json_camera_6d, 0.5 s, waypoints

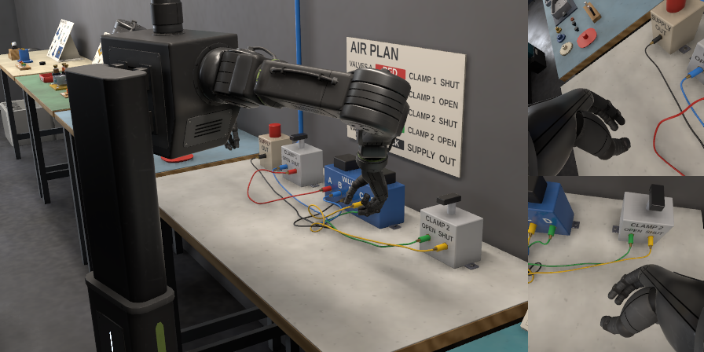R 201 63 1472, -57 65 50, 81 53 24, 24, tips 13 21 105, 20 58 106, 6 58 105, -8 34 56, -18 33 50. L -87 -91 1944, 32 95 4, 50 -13 -86, 18, tips 13 -24 104, 20 -54 106, 6 -54 105, -8 -34 56, -17 -33 50. Base. Camera 688, -5 -95 -32
{"right": {"position": [0.201, 0.063, 1.472], "rotation": [0.115, -0.543, 0.832, 0.812, 0.535, 0.236], "gripper": 0.024, "thumb": [0.013, 0.021, 0.105], "index": [0.020, 0.058, 0.106], "middle": [0.006, 0.058, 0.105], "ring": [-0.008, 0.034, 0.056], "little": [-0.018, 0.033, 0.050]}, "left": {"position": [-0.087, -0.091, 1.944], "rotation": [0.806, -0.298, 0.512, 0.497, -0.130, -0.858], "gripper": 0.018, "thumb": [0.013, -0.024, 0.104], "index": [0.020, -0.054, 0.106], "middle": [0.006, -0.054, 0.105], "ring": [-0.008, -0.034, 0.056], "little": [-0.017, -0.033, 0.050]}, "base": [0.000, 0.000, 0.000]}

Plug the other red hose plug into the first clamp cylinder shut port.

{"right": {"position": [0.202, 0.063, 1.473], "rotation": [0.117, -0.537, 0.835, 0.812, 0.536, 0.231], "gripper": 0.024, "thumb": [0.013, 0.021, 0.105], "index": [0.020, 0.058, 0.106], "middle": [0.006, 0.058, 0.105], "ring": [-0.008, 0.034, 0.056], "little": [-0.018, 0.033, 0.050]}, "left": {"position": [-0.091, -0.092, 1.941], "rotation": [0.808, -0.285, 0.515, 0.499, -0.132, -0.856], "gripper": 0.018, "thumb": [0.013, -0.025, 0.105], "index": [0.020, -0.055, 0.106], "middle": [0.006, -0.054, 0.105], "ring": [-0.008, -0.034, 0.055], "little": [-0.017, -0.033, 0.050]}, "base": [0.001, 0.001, 0.000]}
